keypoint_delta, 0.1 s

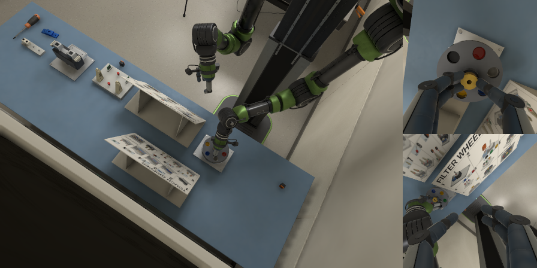R 114 940 564, 0 100 0, -30 0 95, 41, tips 0 -30 145, 12 29 147, -12 29 147. L 210 1218 373, 2 100 1, -26 2 -96, 19, tips 0 19 145, 12 -18 146, -12 -16 146. Base. Camera 1328, 10 93 34, 99 -11 0

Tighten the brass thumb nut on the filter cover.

R501500500500500496497500505t500500500i500500500m500500500 L502499502491499517505500475t500469483i500526488m500522490 B500500500
